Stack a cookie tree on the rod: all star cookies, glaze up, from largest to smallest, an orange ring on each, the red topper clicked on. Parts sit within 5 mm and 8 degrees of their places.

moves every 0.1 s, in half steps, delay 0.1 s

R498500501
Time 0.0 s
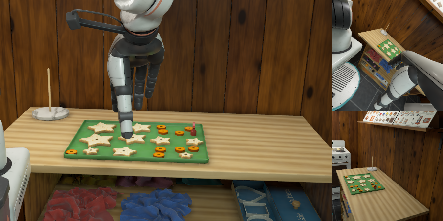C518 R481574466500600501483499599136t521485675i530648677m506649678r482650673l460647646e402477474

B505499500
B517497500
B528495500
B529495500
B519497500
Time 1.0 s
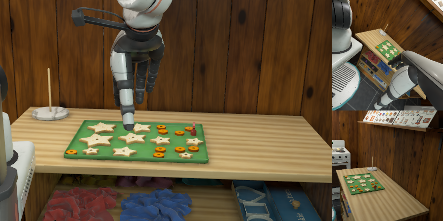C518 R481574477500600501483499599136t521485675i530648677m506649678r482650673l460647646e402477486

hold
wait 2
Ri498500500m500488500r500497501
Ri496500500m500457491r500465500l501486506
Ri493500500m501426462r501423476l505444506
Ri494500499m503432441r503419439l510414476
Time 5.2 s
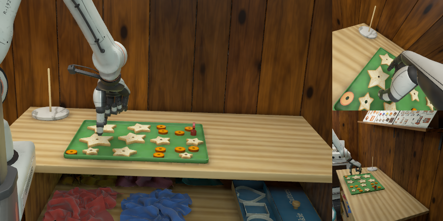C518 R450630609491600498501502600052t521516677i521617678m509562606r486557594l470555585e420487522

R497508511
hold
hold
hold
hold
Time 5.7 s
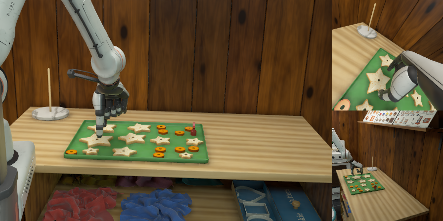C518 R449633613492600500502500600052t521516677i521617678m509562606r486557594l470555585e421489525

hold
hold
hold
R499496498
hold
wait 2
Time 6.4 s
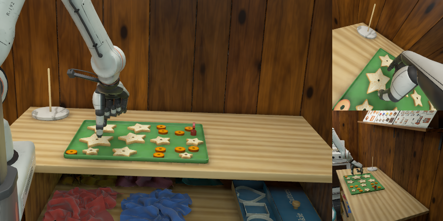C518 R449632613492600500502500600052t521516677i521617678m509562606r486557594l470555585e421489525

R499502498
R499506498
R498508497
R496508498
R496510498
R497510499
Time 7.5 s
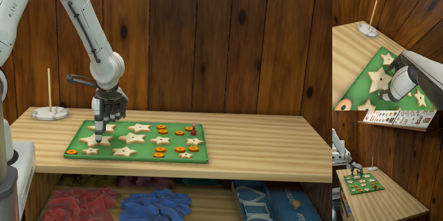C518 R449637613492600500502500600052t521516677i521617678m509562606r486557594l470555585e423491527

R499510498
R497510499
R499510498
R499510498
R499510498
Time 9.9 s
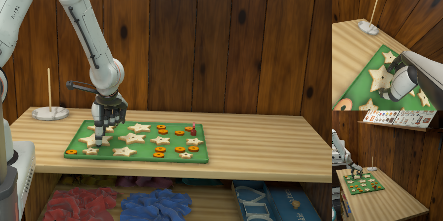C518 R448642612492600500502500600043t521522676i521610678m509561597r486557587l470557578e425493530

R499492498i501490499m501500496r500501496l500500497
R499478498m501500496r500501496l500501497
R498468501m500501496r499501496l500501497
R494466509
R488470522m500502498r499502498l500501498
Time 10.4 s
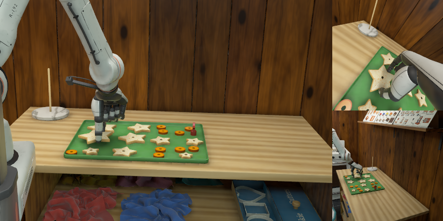C518 R448637613492600500502500600042t521522676i521610678m509562591r486559581l469559574e423491528

R480480543500498500500
R471490563501496502500
R461496581499496503500
R459496592501496502500
R456494599501496502500
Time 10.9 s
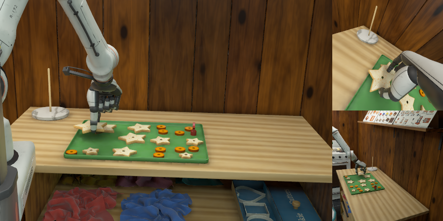C518 R441634629490600499499501600043t521522676i521610678m509563590r485560580l469560572e420492533

R458492595501496502500
R459482592503496501500
R460472587504496502500
R466450571
R476432553504498502500
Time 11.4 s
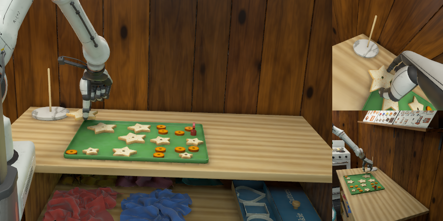C518 R429630654489599498495501600043t521522676i521610678m509563590r485560580l469560572e417500545

R484410538504496502500
R488400526501496502500
R490392525501496502500
R486398527501496502500
R480406543501496502500
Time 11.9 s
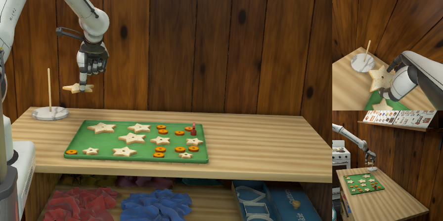C518 R425606664487599499492500600043t521522676i521610678m509563590r485560580l469560572e413497542

R473420555499496503500
R468444570
R464462579
R466484573
R471496559
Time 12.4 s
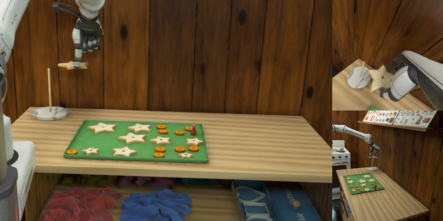C518 R417590682486599498490501599043t521522676i521610678m509563590r485560580l469560572e411503550

R481502541
R487500525
R495500510
hold
hold
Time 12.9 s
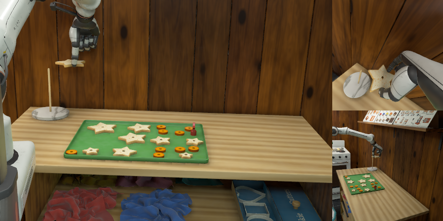C518 R413590690486599498490501599043t521522676i521610678m509563590r485560580l469560572e410512557

hold
hold
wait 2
R488498496
R474498493
R451500490
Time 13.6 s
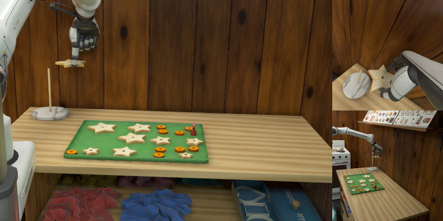C518 R412591690486599499490500599043t521522676i521610678m509563590r485560580l469560572e410511557

R433500488502498499500
R422500485
R428500486
R446500489
R464500492
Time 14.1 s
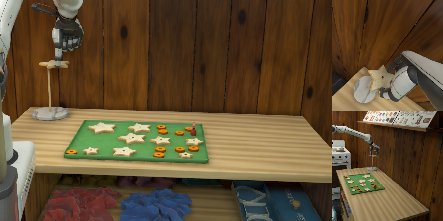C518 R396591687487599499489499599043t521522676i521610678m509563590r485560580l469560572e403506554

R485498495
hold
hold
hold
hold
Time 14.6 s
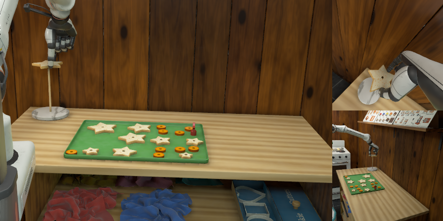C518 R391592686487599499489499599043t521522676i521610678m509563590r485560580l469560572e401505553

R500498500498500501500
R500502500
R500508500
R499514498
R499520498
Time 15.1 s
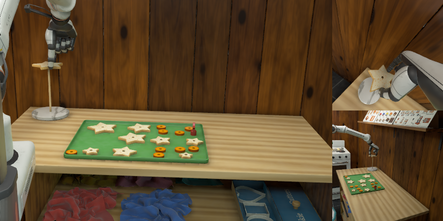C518 R391593687486599498489500599043t521522676i521610678m509563590r485560580l469560572e401506554

R501528497
R501542497
R502556499
R500566500
R499570498
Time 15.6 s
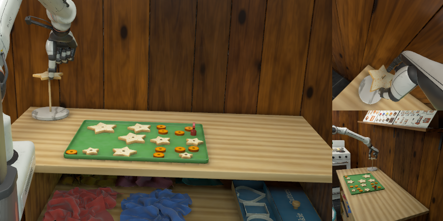C518 R391605687486599498489501599043t521522676i521610678m509563590r485560580l469560572e401508556

R499576498
R500572500
R501574497
R501574497
R499566498
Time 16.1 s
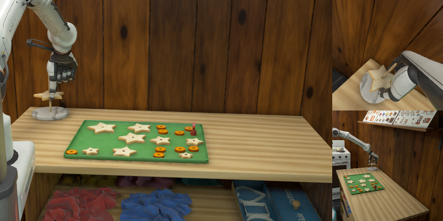C518 R391626687486599498489501599043t521522676i521609678m509563590r485560580l469560572e401516562

R499554498
R501538497
R502522499
R500508500
R499500498
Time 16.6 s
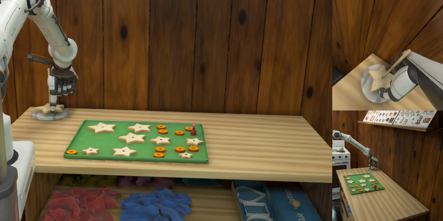C518 R391638687486599498489501599043t521522676i521609678m509563590r485560580l469560572e402522565

Rt502511499m500501499r500501499
hold
Ri500491499
Rt502506500i500498501m500500501
Rt501493503i500513503m500498505r500499502l500500501
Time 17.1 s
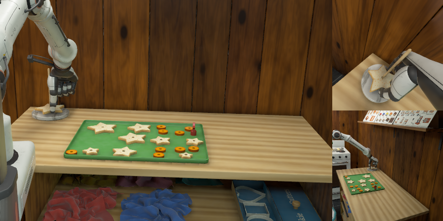C518 R391638687486599498489500599044t522522676i521609678m509564589r486561579l469560572e402522565

Rt499476502i500525502m500499508r500498506l501499502
Rt498469499i500535497m500497512r500498510l502497507
Rt500476497m499498511r500498507l501497509
Rt501484497i501512497m499500508l500498505
Rr500500503l500499502
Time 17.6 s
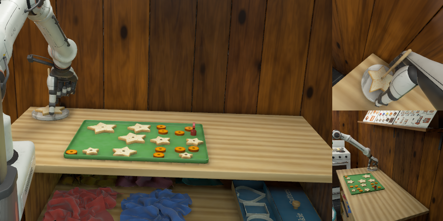C518 R391637687486599498489500599092t521491677i521646677m509561603r486558589l470556580e402522565

Rr500500503l500500503
Ri500501500r500500503
Rr500500503
Rr500499502l501500502
R503494498t500511501i500496501
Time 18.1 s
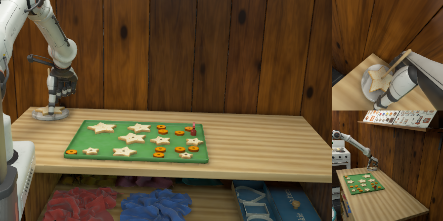C518 R391637687486599498489500599099t522485675i522648676m508562606r486558593l469556584e402522565

R506482499t500516502i500490502
R517474501t499516501i499486501
R533470500t499513500i499486500
R547476492500498500500t500511500i500489500
R554482478501494502500t500513500i500488500
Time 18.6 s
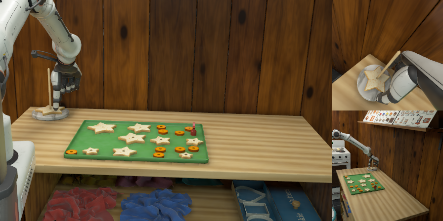C518 R396632687486599498489500599069t521506677i521630678m508562606r486557594l470556585e403520564

R562492459499488503500t500513500i500487500
R572496441498482501500t500510498i500488500
R579500427497480502500t500508494i500488491
R579500422498478504500t500508487i501488484
R579502420496478505500t501508484i502489480
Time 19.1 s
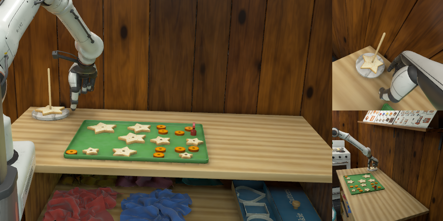C518 R415631673485599496475500597041t522523673i521609672m508562606r486557594l470556585e413514559

R578502418495478503500t500503492i501497491
R577504419495478503500t501505491i501497495
R576504417495476503500
R576506417495476503500
R576506417494478501500t502500498
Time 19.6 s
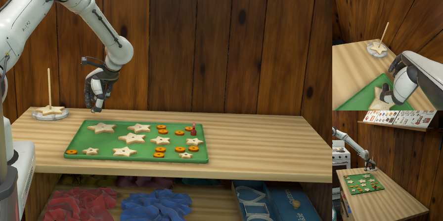C518 R436632652484598492455500589027t523533656i523600657m508562606r486557594l470556585e426511552

R576506417492478503500t501500500
R575506416492476503500
R575506416492476503500t499500500
R576506414494476501500
R576506417494478501500
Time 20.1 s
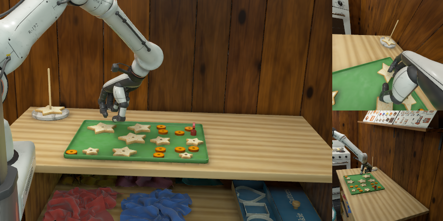C518 R456633629485598487438501578027t524533655i523600657m508562606r486557594l470556585e437513546

R573508417492478503500
R573508417492478503500
R575508416494478501500
R574508418493478500500
R570510423493478500500
